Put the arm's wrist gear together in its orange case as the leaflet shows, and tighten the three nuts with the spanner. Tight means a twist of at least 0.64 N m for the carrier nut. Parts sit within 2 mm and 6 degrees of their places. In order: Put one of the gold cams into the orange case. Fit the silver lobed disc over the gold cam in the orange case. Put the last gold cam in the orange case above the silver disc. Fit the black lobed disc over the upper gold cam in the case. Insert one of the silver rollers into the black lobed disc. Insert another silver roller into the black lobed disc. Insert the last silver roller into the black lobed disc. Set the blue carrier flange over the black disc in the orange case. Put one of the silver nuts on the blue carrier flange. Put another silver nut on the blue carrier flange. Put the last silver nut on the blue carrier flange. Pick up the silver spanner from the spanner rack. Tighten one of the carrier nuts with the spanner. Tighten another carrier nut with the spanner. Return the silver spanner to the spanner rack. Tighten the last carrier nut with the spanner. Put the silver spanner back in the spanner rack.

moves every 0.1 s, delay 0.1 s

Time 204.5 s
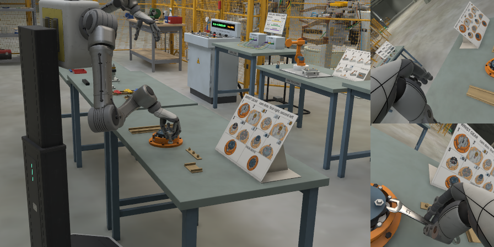C517 R492671768504600504599496515008t516538634i526562636m507563635r489547560e437622678 L450573895500600501402500522104t509510633i525388635m506387635r489387631e349559921

R533498518502460500500t498520493e570460479
R529498524502459500500t498520493e572458490
R525498527501460500500t498520493e572457502
R520499528501462501500t498520493
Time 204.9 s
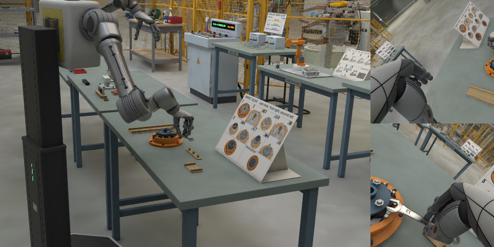C517 R505671778501600505573496568008t516538634i526562636m507563635r489547560e467605674 L451573895500600501402500522104t509510633i525388635m506387635r489387631e349559921

R515500529502465501500t498520493
R507501524502472501500t498520493
R501501518501479500500t498520493
R498500510501488500500t498520493
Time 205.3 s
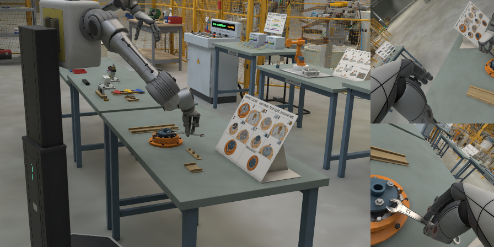C517 R510672789498600505534496594008t516538634i526562636m507563635r489547560e487593682 L451573895500600501402500522104t509510633i525388635m506387635r489387631e349559921

Rt498520493
R499498500t498520493
Rt498520493
Rt498520493
